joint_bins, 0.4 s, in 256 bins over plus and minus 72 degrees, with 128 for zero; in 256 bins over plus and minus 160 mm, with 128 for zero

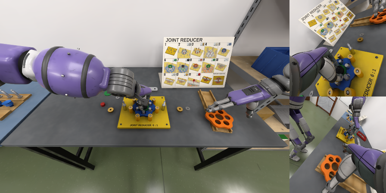R joints 109 82 -84 94 123 -77 -78, 426 -367 70, -1 -2 -100, 11 99 -2, 96, tips 25 -25 118, 27 143 98, 4 133 118, -10 35 63. L joints 131 33 -112 119 54 -54 70, 485 2 57, 1 1 -100, -85 53 0, 17, tips 15 -24 125, 15 -68 126, 6 -44 63, -10 -42 56. Torso joints 387. Base. Head 0 45. Camera 181 0 418, 71 0 -71, 0 -100 0

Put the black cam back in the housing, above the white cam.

128 128 128 128 128 128 128 255 128 128 128 128 128 128 128 128 128 128 128 128 127 128 128 128 127 128 129 5 128 128 128 128 128 128 128 128 128 128 128 128 128 128 128 128 128 128
